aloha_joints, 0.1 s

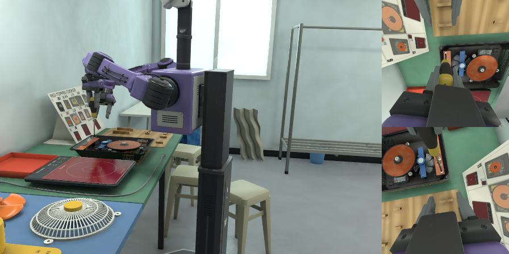R joints 110 45 54 77 -11 -80 -66, 569 -206 140, -10 57 -82, 98 18 0, 54. L joints 110 -8 73 53 -29 -105 -3, 543 -89 218, 0 0 -100, -100 6 0, 29. Torso joints 733. Base. Camera -405 1426 510, 27 -94 -22, -96 -29 4
[1.917, -0.139, 1.268, 0.925, -0.511, -1.831, -0.056, 0.30, 1.912, 0.780, 0.938, 1.339, -0.189, -1.388, -1.156, 0.58, 0.733, 0.000, 0.000, 0.000]

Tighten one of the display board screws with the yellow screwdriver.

[1.994, -0.156, 1.138, 0.943, -0.399, -1.748, 0.487, 0.00, 1.912, 0.781, 0.938, 1.341, -0.190, -1.386, -1.157, 0.58, 0.734, 0.000, 0.000, 0.000]
